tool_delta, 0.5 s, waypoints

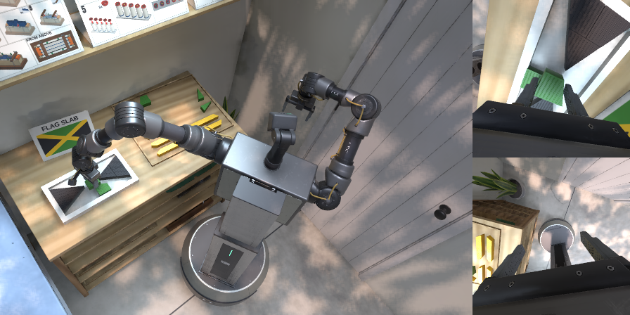R 517 1300 1094, 0 100 0, 93 0 -36, 110. L -381 1487 744, 0 100 1, -80 0 60, 51. Base. Camera 1574, 15 84 53, 98 -17 0

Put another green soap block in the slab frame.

R500500500 L538475511500501499497 B500500500
